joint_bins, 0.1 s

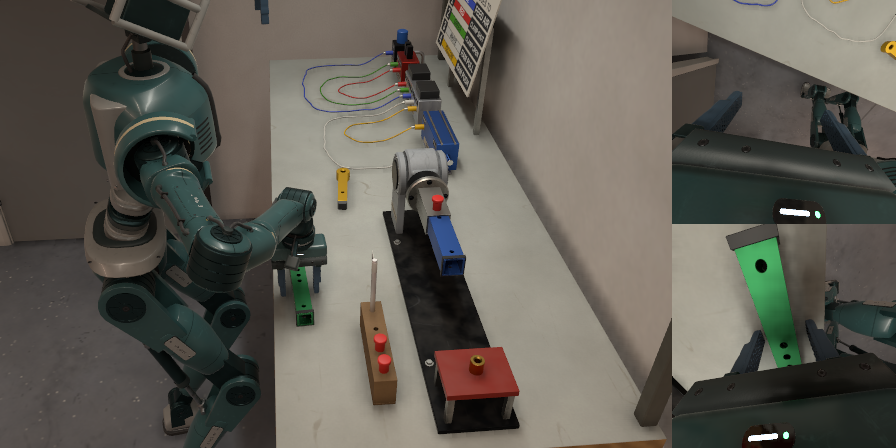R joints 101 80 -122 138 -105 75 -26, 282 -293 15, 0 -1 -100, -100 8 0, 58. L joints 9 129 0 93 130 -98 3, 334 471 345, 0 0 -100, 0 -100 0, 110. Torso joints 379. Base. Camera 107 -1349 943, 19 79 -58, 97 -23 0

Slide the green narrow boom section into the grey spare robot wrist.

128 129 128 128 128 128 127 135 128 128 128 128 128 128 128 255 128 128 128 128
